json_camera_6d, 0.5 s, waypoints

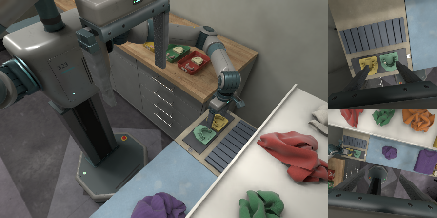R -53 -60 389, 0 63 77, -65 59 -48, 128. L 254 53 968, 0 64 77, -74 52 -42, 98. Base. Camera 914, 0 -63 -77
{"right": {"position": [-0.053, -0.060, 0.389], "rotation": [0.759, 0.504, -0.412, -0.651, 0.588, -0.480], "gripper": 0.128}, "left": {"position": [0.254, 0.053, 0.968], "rotation": [0.668, 0.574, -0.475, -0.744, 0.516, -0.424], "gripper": 0.098}, "base": [0.000, 0.000, 0.000]}

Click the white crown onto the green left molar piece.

{"right": {"position": [-0.052, -0.059, 0.389], "rotation": [0.759, 0.504, -0.413, -0.651, 0.588, -0.479], "gripper": 0.128}, "left": {"position": [0.282, 0.034, 0.936], "rotation": [0.662, 0.577, -0.478, -0.750, 0.513, -0.419], "gripper": 0.103}, "base": [0.000, 0.000, 0.000]}
